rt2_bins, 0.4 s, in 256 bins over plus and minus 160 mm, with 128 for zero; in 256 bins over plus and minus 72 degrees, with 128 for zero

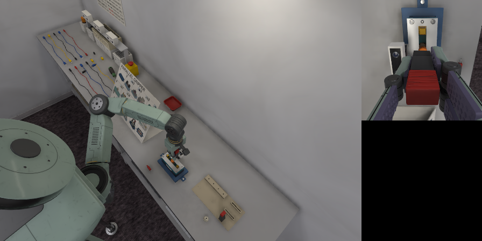R 582 -99 181, 0 1 -100, -99 13 0, 21. Base. Camera 235 -414 1094, 46 38 -81, 67 -74 3

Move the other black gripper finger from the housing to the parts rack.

0 122 55 129 128 128 128 255 128 128 128
